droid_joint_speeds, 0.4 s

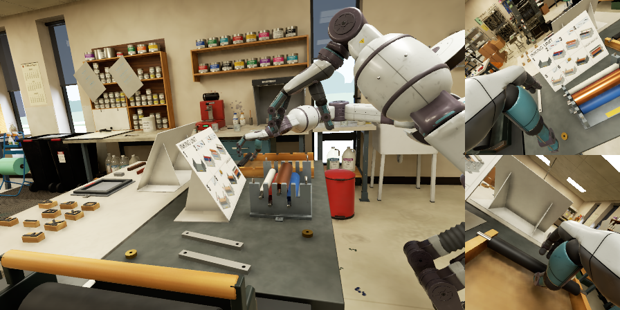R joints 131 45 -97 97 36 -55 73, 959 -178 66, 41 0 -91, 91 1 41, 46, tips 21 25 153, 30 91 155, 5 91 155. L joints 111 71 -30 111 79 -104 30, 642 449 300, 0 0 -100, -100 0 0, 119, tips 21 14 152, 30 -130 154, 6 -130 154. Torso joints 283. Base. Camera 615 1222 401, 28 -93 -22, -96 -27 -8

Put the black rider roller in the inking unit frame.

[-0.07, -0.03, 0.01, -0.06, -0.06, 0.05, 0.03, 0.80, 0.000, 0.032, -0.001, 0.000, -0.029, 0.000, 0.002, -0.029, 0.000, 0.00, 0.00, 0.00, 0.00, 0.00, 0.00, 0.00, 0.00, 0.000, 0.000, 0.000, 0.000, 0.000, 0.000, 0.000, 0.000, 0.000, 0.000, 0.000, 0.000, 0.000]
